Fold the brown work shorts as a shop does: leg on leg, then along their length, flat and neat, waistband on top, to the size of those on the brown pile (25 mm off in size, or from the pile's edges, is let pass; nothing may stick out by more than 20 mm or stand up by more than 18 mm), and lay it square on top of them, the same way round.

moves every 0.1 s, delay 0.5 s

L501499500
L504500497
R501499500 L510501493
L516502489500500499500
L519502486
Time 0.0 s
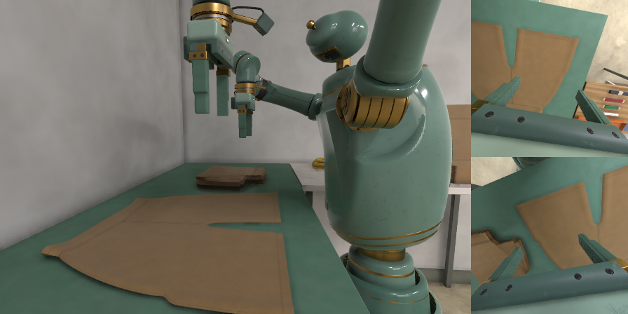C507 R509509463500600500478500402110e528463532 L492495364500600499478499402110e554438328

L521502485500500498500
L523502483
L525503482499500498500
L527503481499500498500
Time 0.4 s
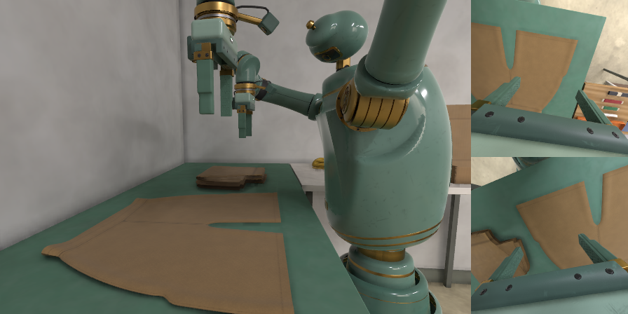C507 R509509463500600499478500402110e528463532 L495496361501600499478500402110e558440325

L528503479499500498500
L530503477499500498500
L531503477499500497500e535500505
L532503477e536496510
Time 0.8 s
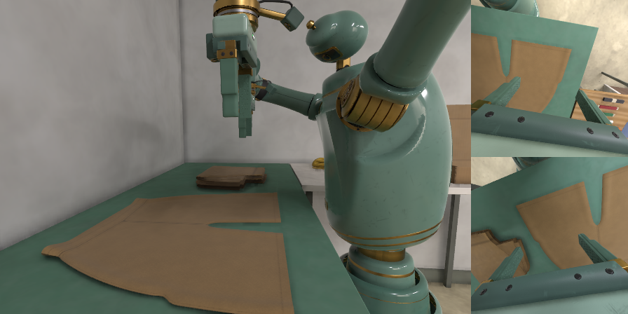C507 R509509463500600499478500402110e528463532 L505497354502600499478500402110e568444321

L532503477499500498500e535499510
L532503476499499497500e534504509
L531504476e531507509
L530504477500500498500e530508509
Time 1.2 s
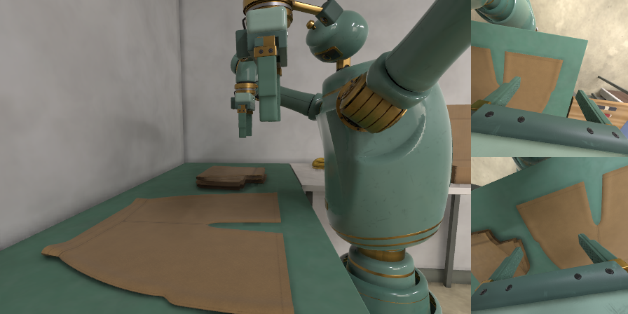C507 R509509463500600499478500402110e528463532 L517499345505600499478500402110e582446320

L531503478499500498500e528509508
L530502478499500497500e524514505
L528503479e522515505
L525503481499500498500e520511507
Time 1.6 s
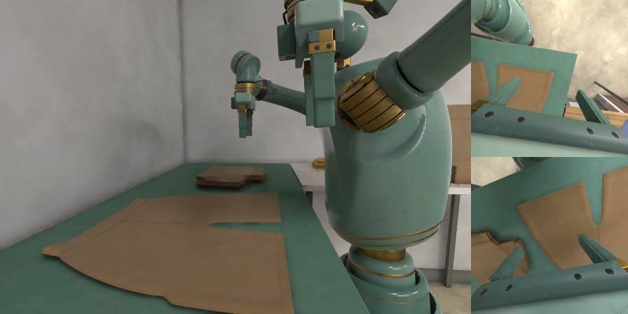C507 R509509463500600499478500402110e528463532 L530500334508600498478500402110e597448324

L524502483499500498500e517511506
L521502484499500498500e513515502
L514503487e508513500
Le503505499
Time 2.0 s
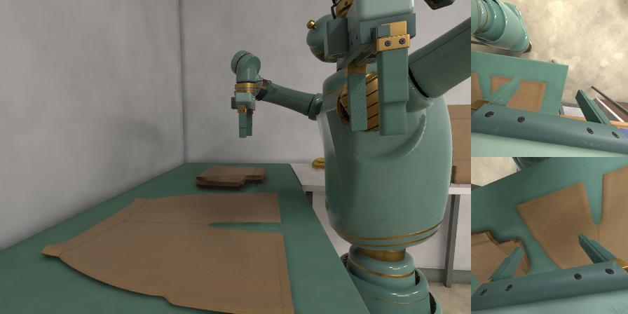C507 R509509463500600499478500402110e528463532 L540502326510599498478500402110e606452326

hold
L501499500
hold
hold
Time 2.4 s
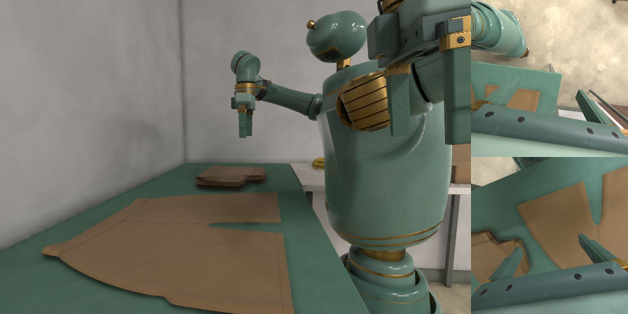C507 R509509463500600499478500402110e528463532 L550503318512599497478500402110e615460327

R501501501500500500494
R507506504
R513511508500499500488
R517515512500498500500
R519519513500498500489
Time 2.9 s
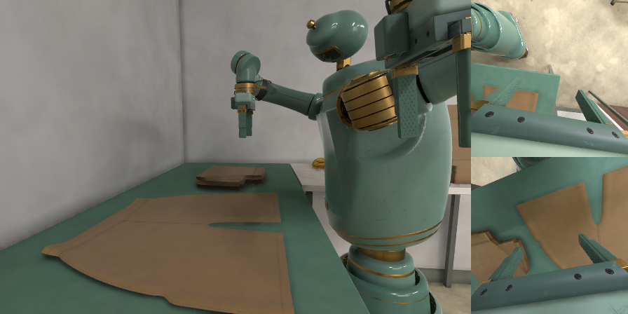C507 R509509463500600500478500402110e528463532 L550503318513599497478500402110e615460327

R521523514500498500500
R521526515500498500489
R520529516500498500500
R519531516500497500488
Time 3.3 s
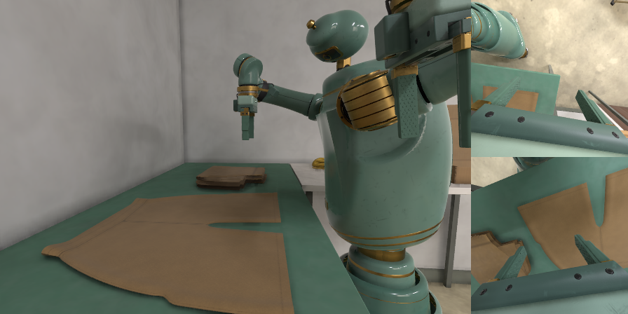C507 R513513465500600500479500402096e529465536 L550503318513599497478500402110e615460327

R517532515500497500500
R515532513500498499494
R512532512500498499500e505523511
R510532511500499500497
